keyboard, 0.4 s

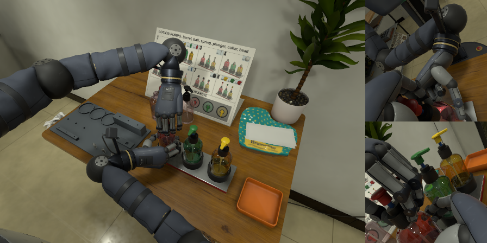R -60 521 422, 31 34 89, 94 0 -33, 53, tips 15 12 125, 23 80 125, 5 80 125, -10 43 56, -22 42 51. L -59 465 426, 0 100 0, 14 0 99, 23, tips 15 -27 124, 21 -65 125, 4 -64 125, -13 -60 122, -28 -62 109. Base. Camera 604, -1 72 69, 100 1 0

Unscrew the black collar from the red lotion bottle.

R> x14 L> q23 x17 thumb 1 -12 -6 index 0 9 -3 middle 1 5 -2 little 1 1 0
